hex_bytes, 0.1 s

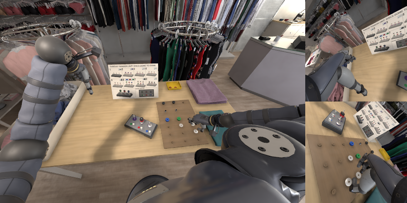R 283 623 336, -2 100 2, -70 -3 72, 22, tips 17 21 107, 17 73 108, 6 43 74, -10 40 66, -22 39 59. L -305 309 391, 0 100 0, 47 0 -88, 96, tips 15 12 123, 21 -106 124, 4 -106 125, -13 -107 122, -28 -104 102. Base. Camera 686, 0 74 67, 100 0 0

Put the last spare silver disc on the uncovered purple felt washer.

7D87BF82D7FD8047E8C38800800800800800800800800800800800800800800800800800800800800800000800800800800800800800800800800800800800800800800800800
